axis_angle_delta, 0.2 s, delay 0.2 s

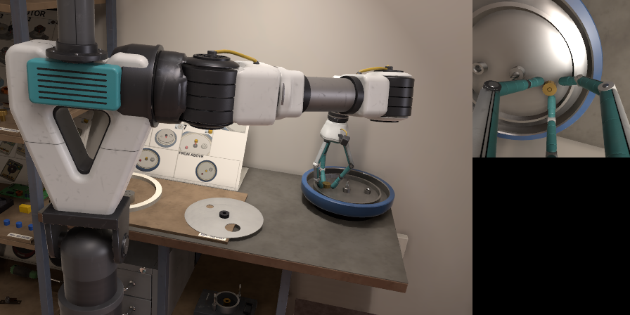R 543 -550 59, 0 0 -100, 36 93 0, 30, tips 0 -21 199, 18 11 199, -19 12 199. Base. Camera -708 -255 633, 92 -1 -38, 2 -100 8

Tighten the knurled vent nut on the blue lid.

position: 0.0 0.0 0.0; rotation: -0.06 -0.01 -1.00 3.3; gripper: 2.2; thumb: 0.0 0.4 0.1; index: -0.5 -0.3 0.0; middle: 0.0 -0.1 0.0
base: 0.0 0.0 0.0
